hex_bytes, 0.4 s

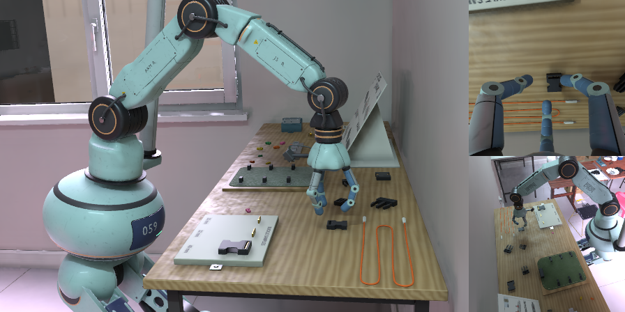R 193 423 1250, -1 100 0, 72 0 69, 52, tips 0 -34 146, 29 17 146, -29 17 146. Base. Camera 482, -1 23 97, 100 5 0

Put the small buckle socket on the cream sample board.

7C59149758037EC76BA1A800800800800800800800800800800800800
